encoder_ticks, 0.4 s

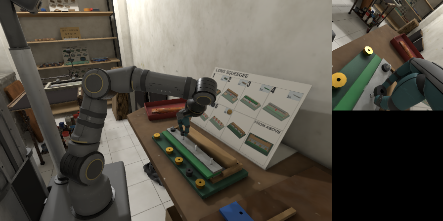R joints -46 22 -70 93 52 101 -123, 416 29 937, 0 2 -100, -10 100 2, 8, tips 13 23 104, 13 51 105, 6 37 54. Torso joints 387. Base. Camera 204 -505 1280, 24 88 -40, 96 -29 -5
1530,2295,1246,3108,2645,3199,653,8,13,23,104,13,51,105,6,37,54,387,0,0,2048

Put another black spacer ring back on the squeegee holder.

1529,2297,1248,3109,2647,3196,653,0,14,33,102,15,42,102,6,37,53,387,0,0,2048
